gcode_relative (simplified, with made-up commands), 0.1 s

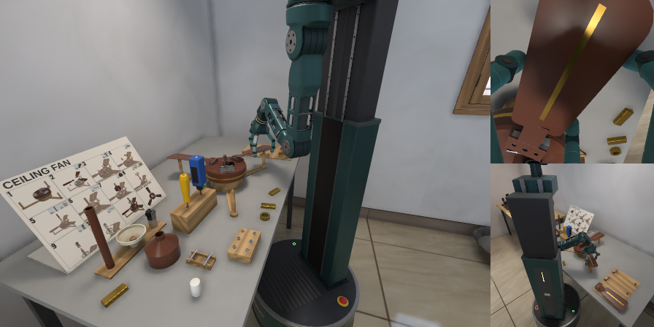R 89 -313 834, 1 4 -100, -24 97 4, 106, tips 0 -60 153, 54 31 153, -54 31 153. Base. Camera 557 651 1249, -34 -85 -41, -92 38 -3

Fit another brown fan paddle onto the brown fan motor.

G91 G1 X0.0 Y0.0 Z0.0 A0.0 B0.0 C0.0 S88.7
M100 (middle) 0.9 -0.5 -0.5
